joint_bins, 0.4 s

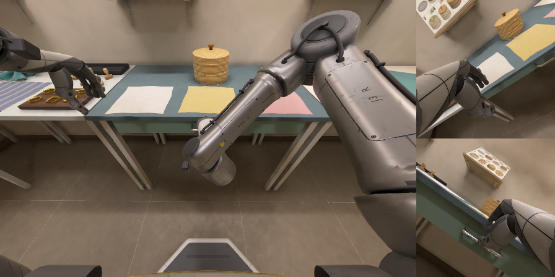R joints 106 26 -103 132 -163 107 -52, 547 24 773, 70 10 -71, 70 10 71, 12, tips 15 31 134, 16 71 136, 7 47 80, -11 43 72. L joints 82 104 -50 125 -89 74 -132, 472 318 953, 10 0 -99, -99 0 -10, 55, tips 13 -15 134, 24 -86 136, 7 -86 135, -11 -87 131. Torso joints 455. Base. Head 0 46. Camera 135 1 1154, 69 0 -72, 0 -100 0

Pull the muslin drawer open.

150 68 59 96 127 151 208 29 128 128 128 128 128 128 128 128 128 128 128 128 128 127 128 128 127 129 129 135 128 128 128 128 128 128 128 128 128 128 128 128 129 128 128 128 128 128
